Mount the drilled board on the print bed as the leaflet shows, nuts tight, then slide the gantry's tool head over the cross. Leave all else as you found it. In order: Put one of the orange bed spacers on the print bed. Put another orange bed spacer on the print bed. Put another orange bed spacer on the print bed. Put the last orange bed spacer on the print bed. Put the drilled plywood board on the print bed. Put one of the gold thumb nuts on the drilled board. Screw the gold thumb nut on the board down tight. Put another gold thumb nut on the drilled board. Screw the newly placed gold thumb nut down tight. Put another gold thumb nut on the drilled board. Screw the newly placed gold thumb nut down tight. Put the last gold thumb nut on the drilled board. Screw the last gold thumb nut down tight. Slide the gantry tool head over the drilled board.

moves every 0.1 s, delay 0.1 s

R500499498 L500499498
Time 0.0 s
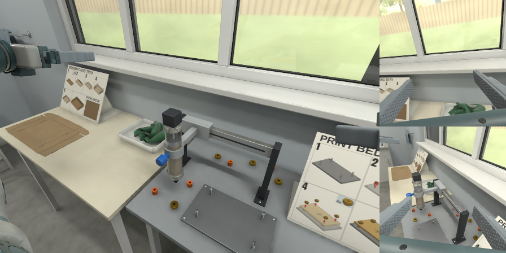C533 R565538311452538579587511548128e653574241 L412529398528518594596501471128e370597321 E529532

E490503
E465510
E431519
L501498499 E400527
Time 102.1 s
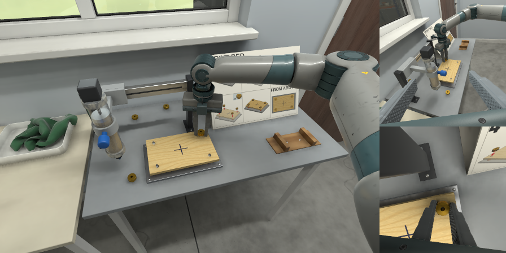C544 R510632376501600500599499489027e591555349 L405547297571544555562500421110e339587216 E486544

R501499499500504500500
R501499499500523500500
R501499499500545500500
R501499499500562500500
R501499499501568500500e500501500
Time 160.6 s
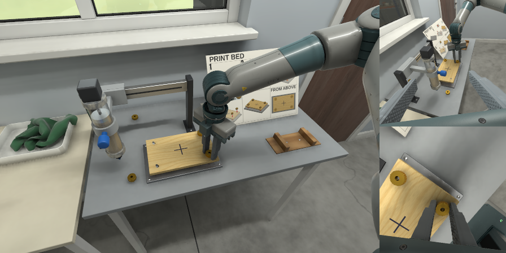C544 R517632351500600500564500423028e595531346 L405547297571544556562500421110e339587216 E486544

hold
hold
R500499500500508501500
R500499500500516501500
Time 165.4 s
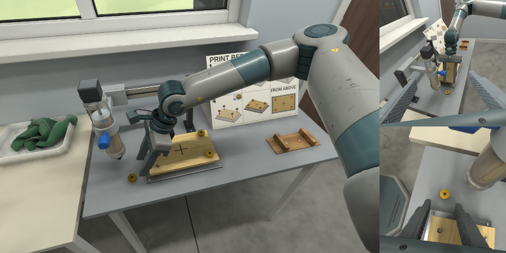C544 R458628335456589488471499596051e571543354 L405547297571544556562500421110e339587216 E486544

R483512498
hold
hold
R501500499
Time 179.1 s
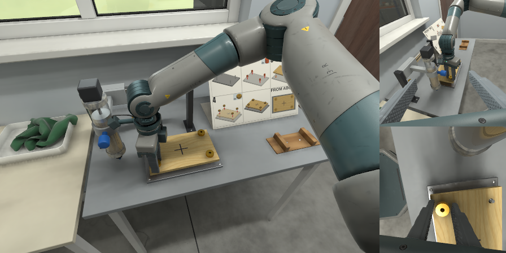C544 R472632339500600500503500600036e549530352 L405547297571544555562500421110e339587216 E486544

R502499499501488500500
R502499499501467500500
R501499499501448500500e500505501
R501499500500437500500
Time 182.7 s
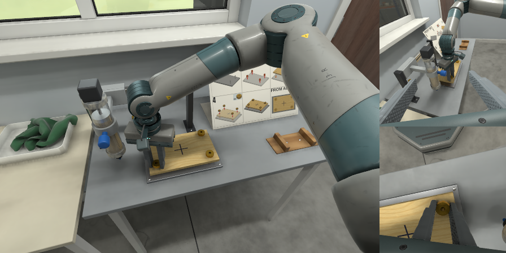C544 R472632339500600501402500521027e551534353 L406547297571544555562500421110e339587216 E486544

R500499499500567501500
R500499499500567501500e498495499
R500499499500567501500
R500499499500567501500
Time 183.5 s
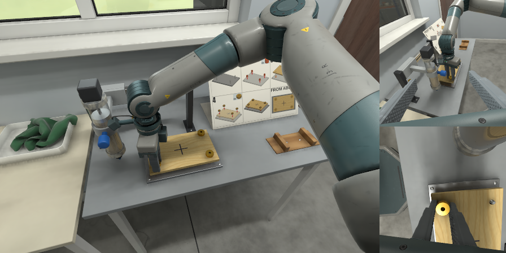C544 R473632339501600500500500600027e549531352 L405547297571544555562500421110e339587216 E486544

hold
hold
hold
R499498500501500501510
R499498500501500501509
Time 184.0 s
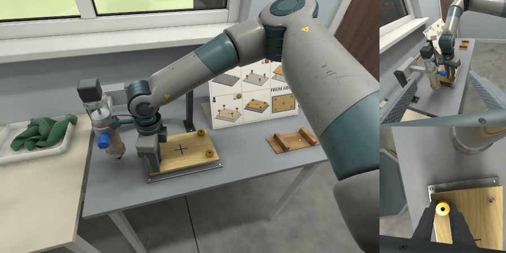C544 R472632339501600500503500600027e549530352 L405547297571544555562500421110e339587216 E486544

hold
hold
R502500500500495501500
R502500500500476500500
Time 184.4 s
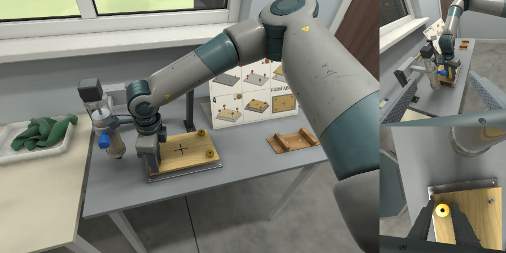C544 R472631339500600501503499600036e549530352 L406547297571544555562500421110e339587216 E486544

R502500499500454500500e501505501
R501499499500438500500
R501499499500431500500
R501499500500430500500e502508502
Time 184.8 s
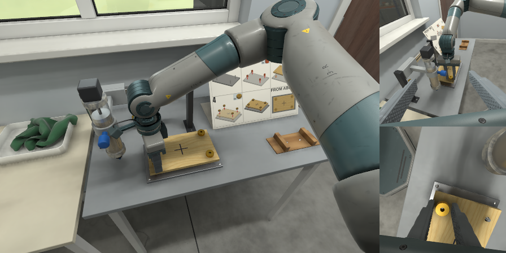C544 R472632339500600500453500588036e550531352 L406547297571544555562500421110e339587216 E486544

R501499500501429500500
R501499499501429500500
R501499499501429500500e500506501
R501499499500429499500
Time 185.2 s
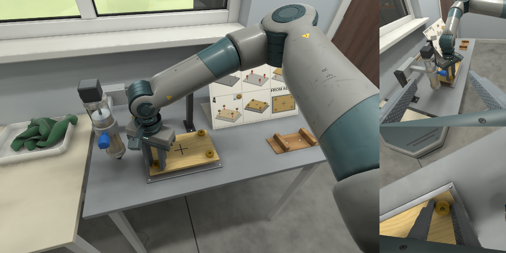C544 R472632339500600501403499524036e551534353 L406547297571544555562500421110e339587216 E486544

R501499500500429499500
R501499499500429499500e500505501
R501500499500429500500
R501500499500429500500
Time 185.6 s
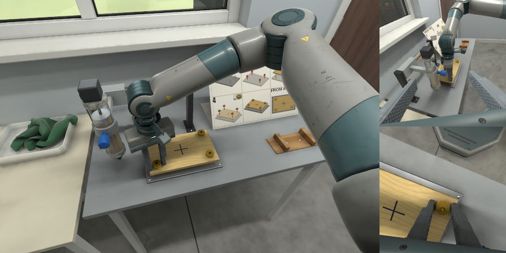C544 R472632339500600500412500453036e551536353 L406547297571544555562500421110e339587216 E486544

R501500499500433500500e501505501
R501499500501452500500
hold
hold
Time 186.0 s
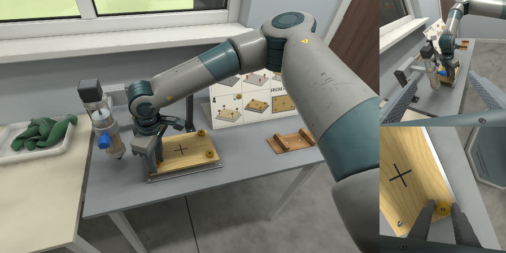C544 R472632339500600500472500404036e552537354 L406547297571544555562500421110e339587216 E486544

R501499499500498500464
hold
hold
hold
R501499500500504500500
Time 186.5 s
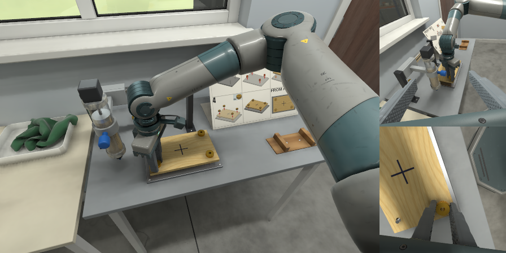C544 R472632339500600501476501403027e552537354 L406547297571544555562500421110e339587216 E486544

R501499500500523500500
R501499500500546501500
R501499500500563501500e498496499
R501499500500569501500
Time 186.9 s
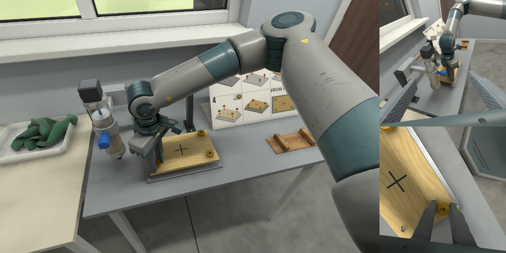C544 R472632339500600501447501415027e552537354 L406547297571544555562500421110e339587216 E486544

R501499500500570501500
R501499499500571501500e498495499
R501499499500571501500
R501499499500571501500
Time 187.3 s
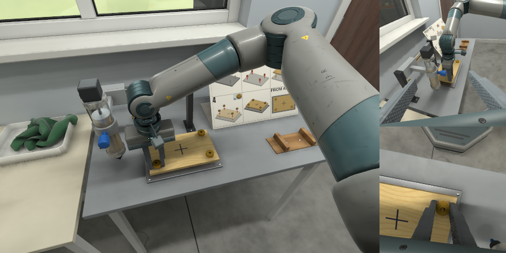C544 R472632339500600501404500471027e551535353 L406547297571544555562500421110e339587216 E486544

R500499499500571501500e498495499
R500499499500571501500
R500499499500571501500
R500498499500571501500e499494499
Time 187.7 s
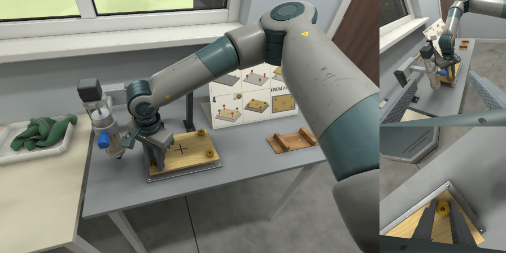C544 R472632339501600501420500560027e550533353 L406546297571544555562500421110e339587216 E486544

R500498500500571502500
R500498500501567501500
R500498500501548501500
R500498500501526501500
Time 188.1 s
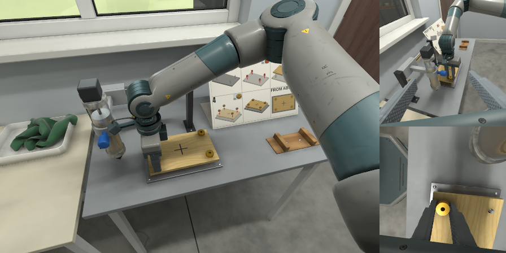C544 R472632339501600500488500599027e550531352 L405547297571544555562500421110e339587216 E486544

hold
hold
hold
hold
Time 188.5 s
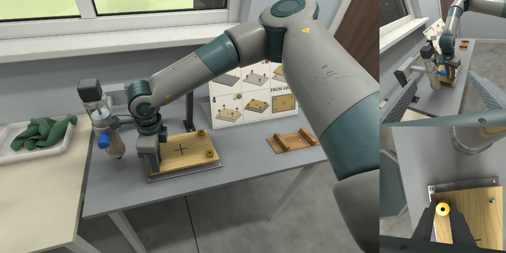C544 R472632339500600500503500600027e550531352 L405547297571544555562500421110e339587216 E486544

R500498500500499501510
R500498500500499501509e498497499
Re498497499
R501499500501500500500
R501500499501488500500
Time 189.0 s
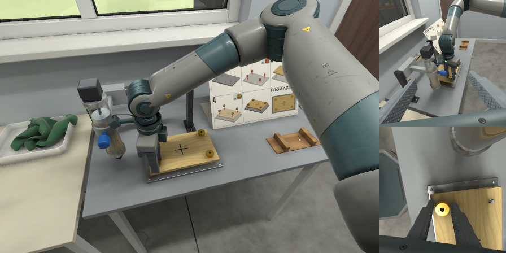C544 R472631339500600500502500600036e550530352 L405547297571544555562500421110e339587216 E486544

R501500499501465500500
R501500499500445500500
R501499500500433500500
R502499500500430500500e500507501
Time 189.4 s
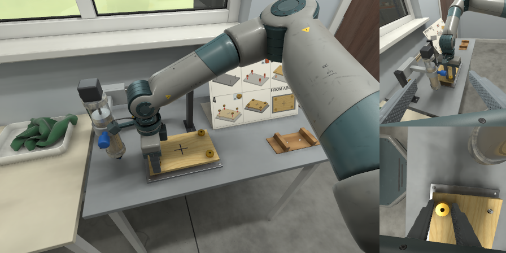C544 R472632339500600501471499596036e550531352 L406547297571544555562500421110e339587216 E486544

R501499499500429500500
R501499499500429500500
R501499499501429500500
R501499500501429499500e499505501
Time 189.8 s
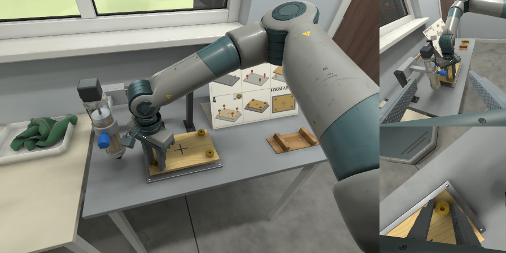C544 R472631339499600500410499544036e551533353 L406546297571544555562500421110e339587216 E486544

R501499499501429499500
R500499499500429499500
R501499499500429500500e500506501
R502500500500429500500
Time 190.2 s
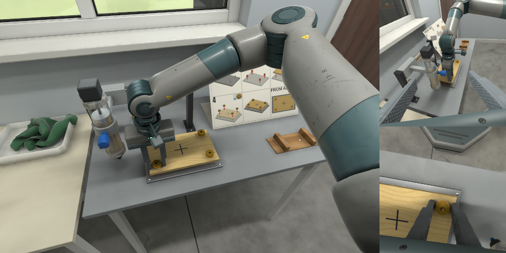C544 R472631339500600501407500463036e551535353 L406547297571544555562500421110e339587216 E486544

R502500500500429500500
R501500499500442500500
R500499499501464500500
R501498499501484500500
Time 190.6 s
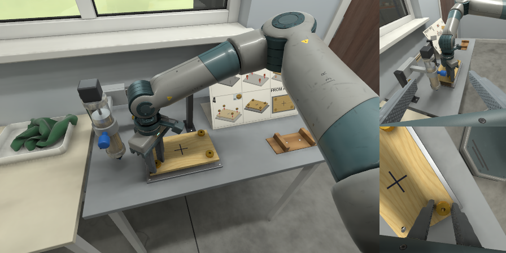C544 R472632339500600500463500407036e552538354 L406547297571544555562500421110e339587216 E486544

hold
R501499500500499500464
hold
hold
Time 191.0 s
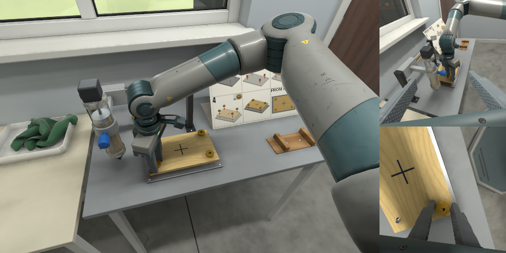C544 R472632339500600501476501403028e552538354 L406547297571544555562500421110e339587216 E486544

hold
R501500500500513500500e497496499
R501500500500535500500
R501500500500556501500
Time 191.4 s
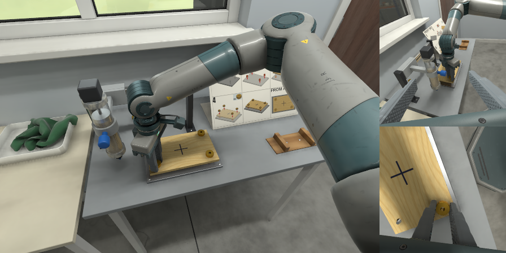C544 R472632339500600501470501405027e552537354 L405547297571544555562500421110e339587216 E486544

R501500500500567501500
R501499500500570501500e497495499
R501499500500571501500
R501499500500571501500
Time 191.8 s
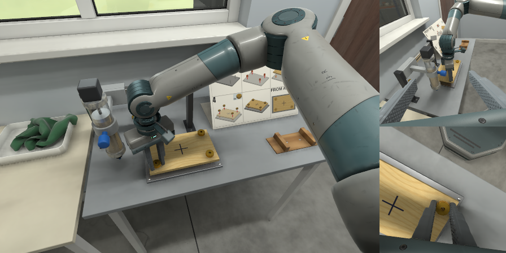C544 R472631339500600501412500452027e551536353 L405546297571544555562500421110e339587216 E486544

R501499499500571501500e498496499
R500499499500571501500
R500499499500571501500
R500499499500571501500e497495499
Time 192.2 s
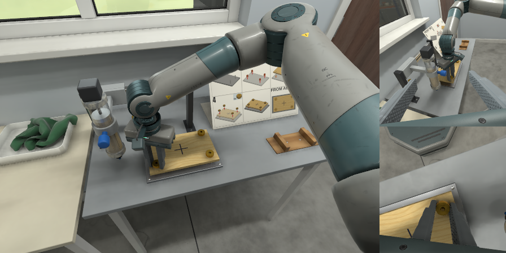C544 R472631339501600501405500533027e551534353 L406546297571544555562500421110e339587216 E486544

R500499500500571501500
R500499500500571501500
R500499500500571501500e499494499
R500499500501559501500
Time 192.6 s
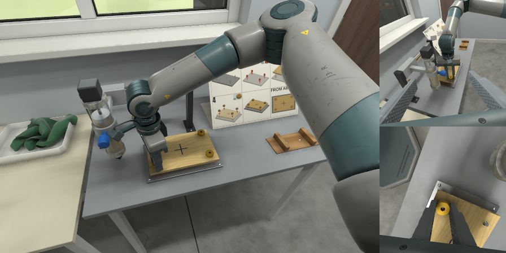C544 R472632339501600500461500592027e550532353 L405547297571544555562500421110e339587216 E486544

R500499500501537501500
hold
hold
hold
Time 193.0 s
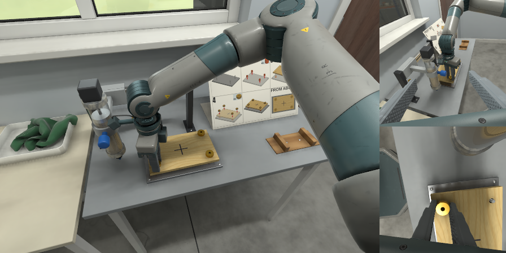C544 R472632339501600500502500600027e549531352 L405547297571544555562500421110e339587216 E486544

hold
R500499500501499501510
R500499500501499501509
hold
hold
